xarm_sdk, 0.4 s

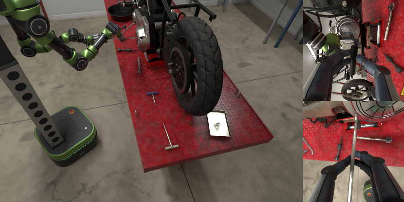R 709 -105 976, 49 1 -87, -38 -90 -23, 0, tips 0 -6 144, 12 6 147, -12 4 146. L 571 -42 999, 88 -48 -7, 6 25 -97, 10, tips 0 14 144, 12 -13 146, -12 -13 146. Base. Camera -156 -1315 1906, 46 46 -76, 72 -69 2
right.set_servo_cartesian([709.2, -104.7, 975.9, -165.4, -26.0, -29.3])
right.set_gripper_position(0)
right.move_thumb(0.0, -6.1, 144.5)
right.move_index(11.5, 6.4, 146.5)
right.move_middle(-11.5, 4.1, 145.8)
left.set_servo_cartesian([571.3, -42.1, 998.7, -94.0, 14.4, -119.6])
left.set_gripper_position(67)
left.move_thumb(0.0, 14.1, 144.5)
left.move_index(11.5, -13.4, 145.6)
left.move_middle(-11.5, -12.6, 145.5)
base.move(0.0, 0.0, 0.0)

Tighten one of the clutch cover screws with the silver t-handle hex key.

right.set_servo_cartesian([709.0, -104.9, 976.4, -165.3, -26.0, -29.3])
right.move_thumb(0.0, -4.8, 143.9)
right.move_index(11.5, 5.1, 145.9)
right.move_middle(-11.5, 2.5, 145.2)
left.set_servo_cartesian([571.8, -40.7, 995.9, -93.7, 24.6, -120.2])
left.set_gripper_position(0)
left.move_thumb(0.0, -2.0, 137.5)
left.move_index(11.5, 0.4, 139.7)
left.move_middle(-11.5, 0.5, 140.3)
base.move(0.1, 0.0, 0.0)
